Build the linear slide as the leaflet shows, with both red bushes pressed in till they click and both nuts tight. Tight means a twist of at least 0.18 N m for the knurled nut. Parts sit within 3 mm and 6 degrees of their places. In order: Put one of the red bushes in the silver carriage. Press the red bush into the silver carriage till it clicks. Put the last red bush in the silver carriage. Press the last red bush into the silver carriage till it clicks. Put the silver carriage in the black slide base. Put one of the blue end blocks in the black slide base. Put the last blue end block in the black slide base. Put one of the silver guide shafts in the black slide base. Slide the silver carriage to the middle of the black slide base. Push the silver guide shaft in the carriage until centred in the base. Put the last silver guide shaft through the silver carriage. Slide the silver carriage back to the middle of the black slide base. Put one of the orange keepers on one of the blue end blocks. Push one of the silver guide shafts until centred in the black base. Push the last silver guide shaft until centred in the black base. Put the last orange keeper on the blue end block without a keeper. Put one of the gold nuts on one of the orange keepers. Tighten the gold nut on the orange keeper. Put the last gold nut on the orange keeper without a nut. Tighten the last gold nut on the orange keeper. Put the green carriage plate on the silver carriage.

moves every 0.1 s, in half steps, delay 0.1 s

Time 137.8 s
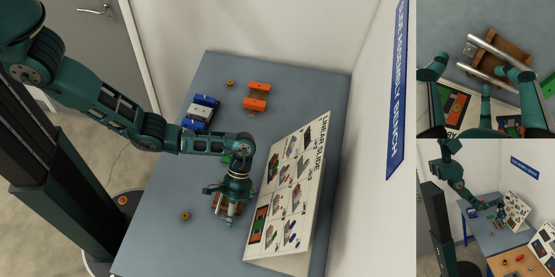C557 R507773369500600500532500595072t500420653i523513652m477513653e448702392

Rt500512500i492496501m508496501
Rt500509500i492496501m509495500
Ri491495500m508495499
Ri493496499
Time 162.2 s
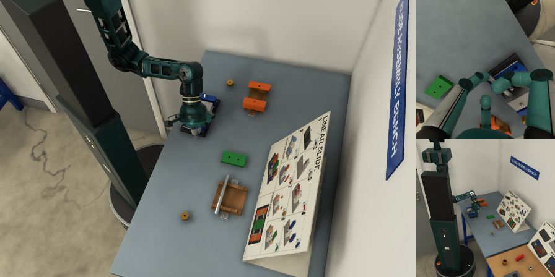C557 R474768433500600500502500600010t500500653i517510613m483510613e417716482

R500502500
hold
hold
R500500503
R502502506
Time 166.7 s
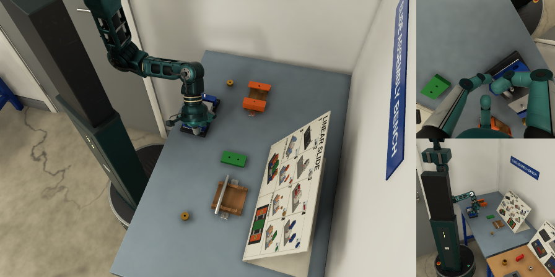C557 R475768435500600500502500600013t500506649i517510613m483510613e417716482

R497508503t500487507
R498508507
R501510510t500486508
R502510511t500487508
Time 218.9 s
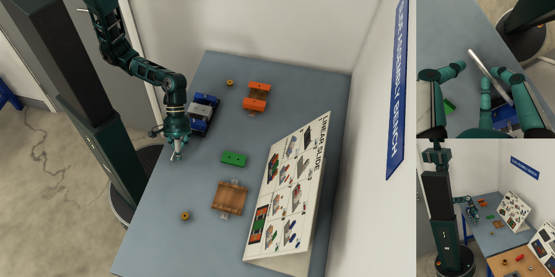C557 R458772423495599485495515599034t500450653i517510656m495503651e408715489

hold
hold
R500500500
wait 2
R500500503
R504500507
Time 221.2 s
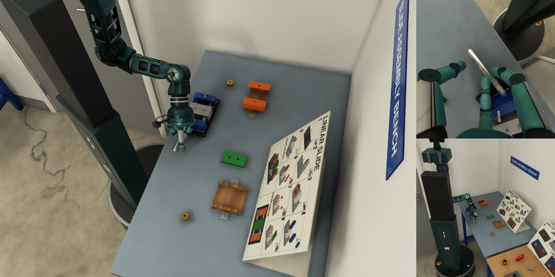C557 R462771432494599485495515599034t500450653i517510656m495503651e405715488

R504500510
R501500504500500500500
hold
hold
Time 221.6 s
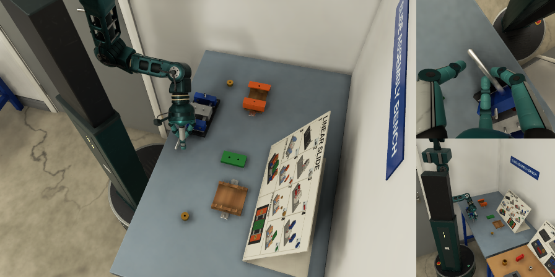C557 R462772434494599485495515599034t500450653i517510656m495503651e405715487

Rt500483500i503502501m492505501
Rt500485500i505503500m492504500
Rt500487500i505503500
Rt500491500i503502500m491505501
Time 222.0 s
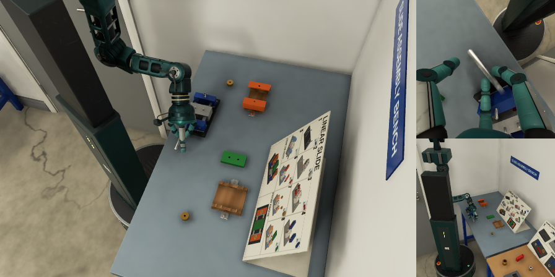C557 R462771433494599485495515599051t500435653i520512656m489506651e405715487

Rt500492500i501500498m496502501
Rt500493500m499501501
Rt500493500i500500497
Rt500493499
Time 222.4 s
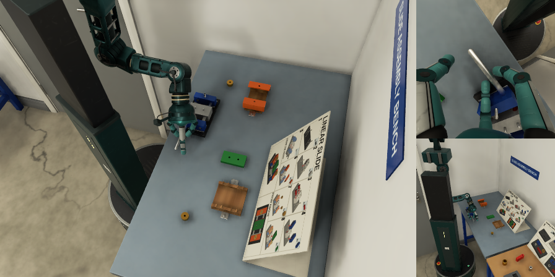C557 R462771434494599485495515599060t500426653i521512654m486508652e405715487

Rt500493499
Rt500494499
hold
hold
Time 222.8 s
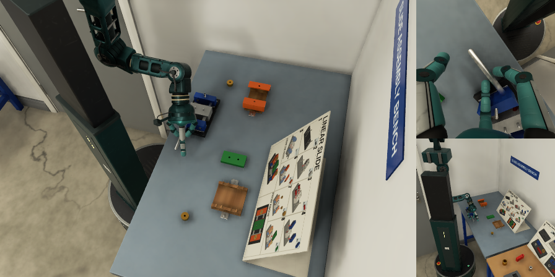C557 R462771434494599485495515599065t500418652i521512653m486508652e405715487

R498500501502508499500
R497500500505518496500
R497500500509522495500
R497498500509522495500
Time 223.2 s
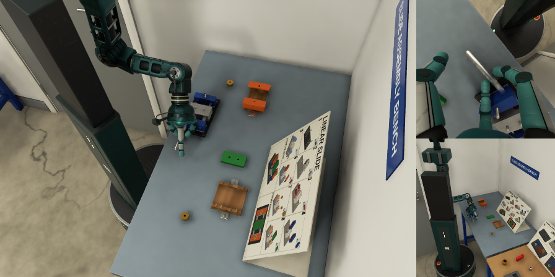C557 R462772434495599489506512599066t500417652i521512653m486508652e406715487

R499498498507522496500
R497500500507524496500
R497500500509524495500
R496498498509522495500
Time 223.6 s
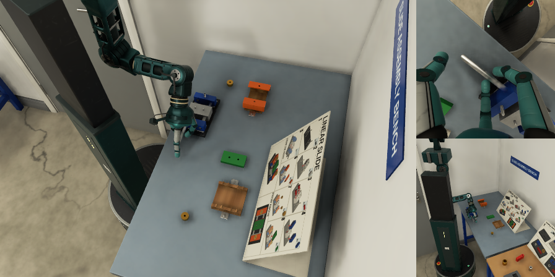C557 R461771434497600495522505597066t500417652i521512653m486508652e409716486

R497498500507522496500
R496500501506520495500
R498500501505512496500
hold
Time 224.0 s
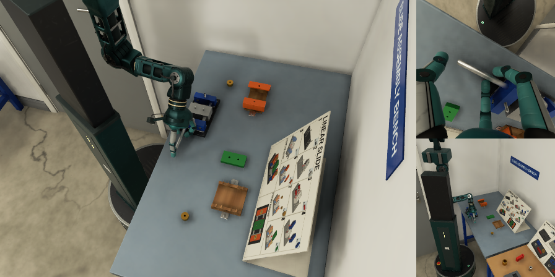C557 R461771434500600500535500594066t500417652i521512653m486508652e411716486

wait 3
Rt500514501i491495500m507496501
hold
Rt500514500m506497500
Rt500507500i495497499m505497499
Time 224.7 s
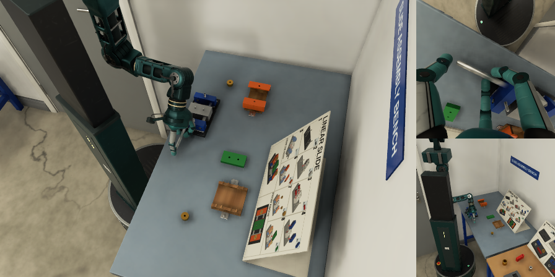C557 R461771434500600500535500594050t500430653i516509654m490506654e411716486

Ri493496497m507496496
Rt500503500i490494496m509495495
Rt500502500i487493494m511494493
Rt500501500i485492492m511493492
Rt500500501i484491491m512493492
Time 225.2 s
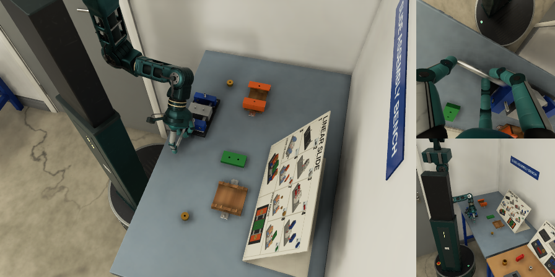C557 R461771434500600500535500594047t500432652i514508654m491505653e411716486

Rt500499501m513492491
hold
Rt500505499i497498498m503498499
Ri495497498m505497499
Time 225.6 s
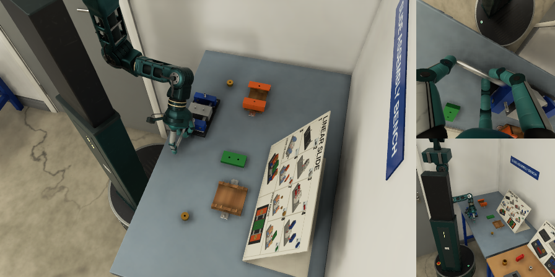C557 R461771434500600500535500594047t500431653i514508653m491505653e411716486

R501500504i494496496m507496498
R504500507t500502500i491495495m509495496
R505500512t500501501i489494494m511494494
R506500513t500500502i487492494m512493493
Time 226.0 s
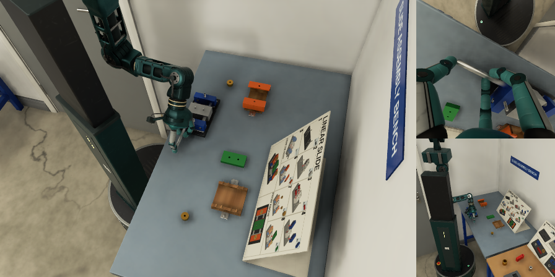C557 R461771435500600500535500594047t500432652i515508653m491505654e411716486

R505500515
R503500513t500504500i497498499m502499498
R505500515t500505499i495497498m504498497
R505500515i493496497m505497496
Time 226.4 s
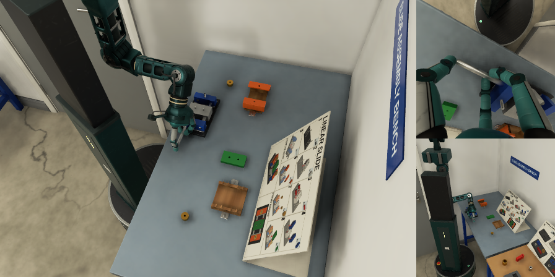C557 R462771437500600500535500594047t500432653i515508654m490506654e410716485

R504500510i491495496m508495495
Rt500501501i489494495m510494494
Rt500500501i487493493m512493493
hold
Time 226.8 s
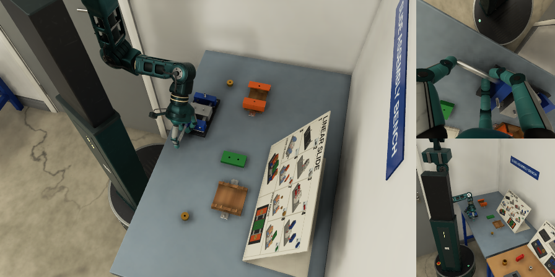C557 R462771439500600500535500594047t500432652i514508653m491505653e410716485

Rt500506500i501501500m501500500
Rt500529500i506503500m492504499
Rt500529500i509505500
Ri509505500m492504500
Ri502501500m494504501
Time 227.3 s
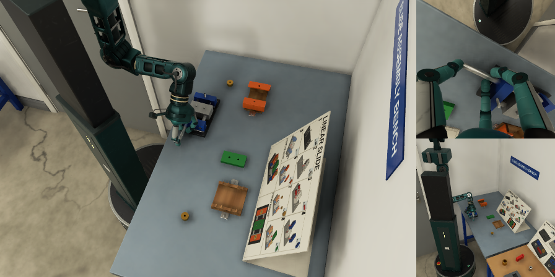C557 R462771439500600500535500594039t500456653i520512653m485509652e410716485

Rt500506499i497498500m497501501
Rt500508498i495497500
Rt500512497m501499500
Rt500513496i498499500
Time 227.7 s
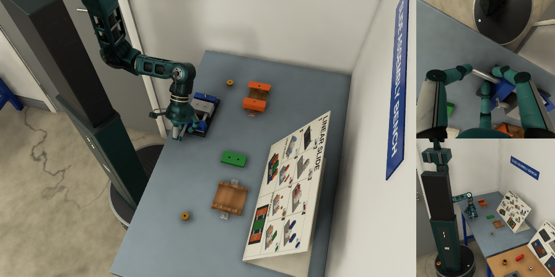C557 R462771439500600500535500594036t500466651i519511653m481511653e410716485

Rt500511496
hold
Rt500504499
Rt500503499
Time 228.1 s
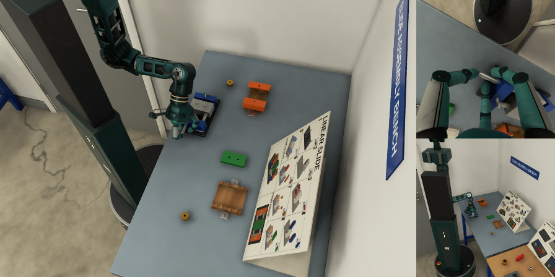C557 R462771439500600500535500594026t500477647i518510653m482510653e410716485

Rt500508496
Rt500511494
Rt500509496
Rt500513499i498499502m501499502
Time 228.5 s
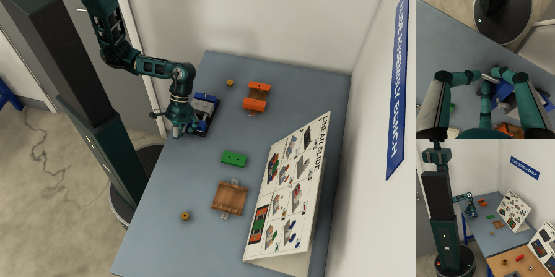C557 R462771439500600500535500594020t500486643i518510653m482510653e410716485

Rt500527501i504502507m495503507
Rt500536499i500500507m500500508
Rt500532495i497498505m502499506
Rt500522491m506497502
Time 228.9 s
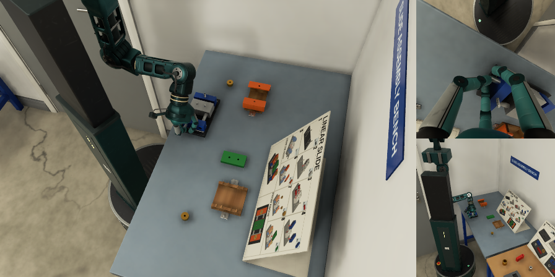C557 R462771439500600500535500594027t500517645i521512660m479512660e410716485

Rt500511493i497498500m504498500
Rt500507495m502499500
Rt500501499i495497495m503498496
Rt500493503i493496483m508495483
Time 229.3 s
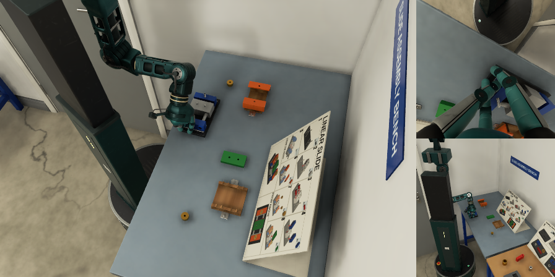C557 R462771438500600500535500594027t500526643i517510661m483510661e410716485

Rt500482508i498499464m504498464
R500502503498500501500t500478509i503502458m495503457
Rt500477511i507504471
Rt500480510i502501480
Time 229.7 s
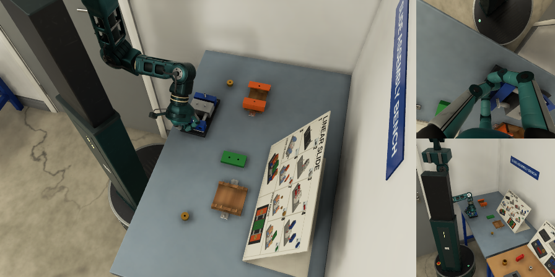C557 R462771439500600500535500594018t500522642i513508633m487507633e410716485

Rt500491503i503502494m497502497
Ri502501497m499501498
R502498499500504500500i502501499
R500496500500518500500
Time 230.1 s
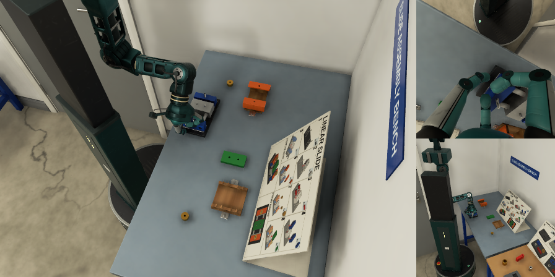C557 R462771439500600500535500594010t500501652i516509614m483510615e410716485

R500492500500532500500
R500490500500540500500
R500492500500538500500
R501498504500530500500
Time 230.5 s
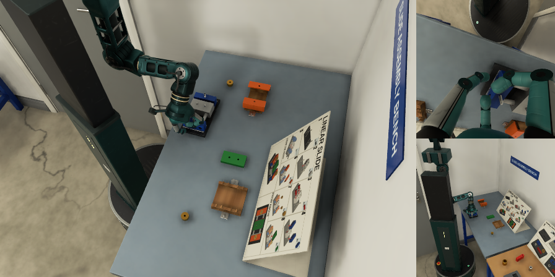C557 R462770439500600499555500583010t500500652i517510613m483510613e414716483

R502502509501520502500
R504502510501510502500
R504500510
R505500512
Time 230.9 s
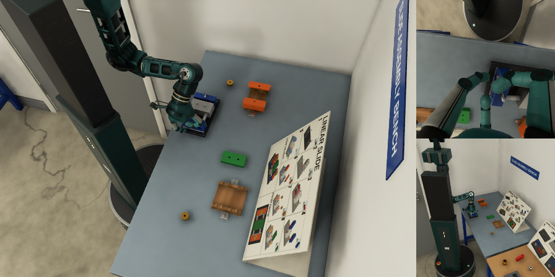C557 R463770440499600500565501576010t500500652i517510613m483510613e415716482

R505502512
R505502512
R504500510
R504500510
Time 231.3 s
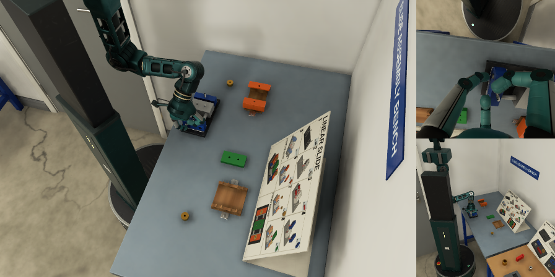C557 R464770443499600500565501576010t500500652i517510613m483510613e415716482

R502500509
hold
hold
hold
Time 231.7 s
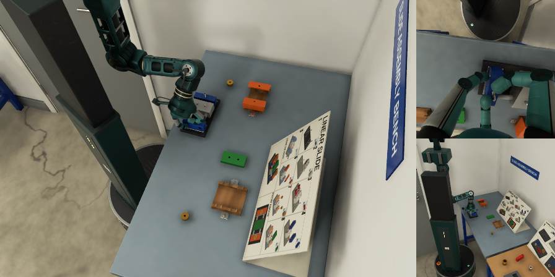C557 R464770444499600500565501576010t500500653i517510613m483510613e415716482

R496492490500496500500
R494484481500492500500
R494472481500482500500
R495466488500474500500
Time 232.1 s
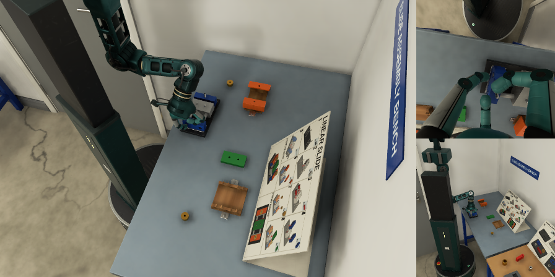C557 R463767441499600500560500580010t500500652i517510613m483510613e415716483

R495462491500470500500
R496462493500470500500
R498464494500472500500
R498470494499474498500
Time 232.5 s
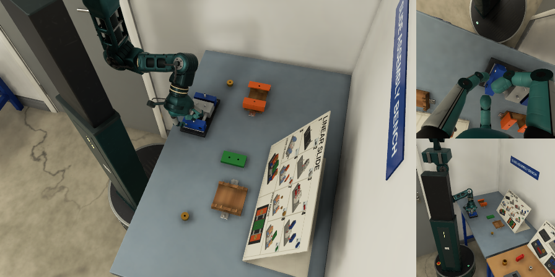C557 R463759440500600500542500591010t500500652i517510613m483510613e412716484

R497482497
R499494498500494500500
hold
hold
